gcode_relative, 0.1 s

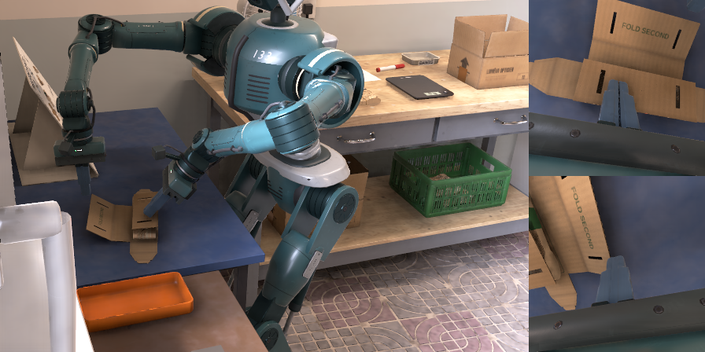R 504 -97 63, -3 12 -99, 86 -51 -9, 0. L 422 58 55, 54 -33 -78, -52 -85 0, 0. Base. Camera 1181 1336 888, -58 -68 -44, -78 63 6

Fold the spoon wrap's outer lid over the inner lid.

T1 G91 G1 X0.4 Y0.1 Z-0.3 A0.0 B0.0 C0.0 S0.3
T2 G91 G1 X0.0 Y0.0 Z0.0 A0.0 B0.0 C0.0 S5.0
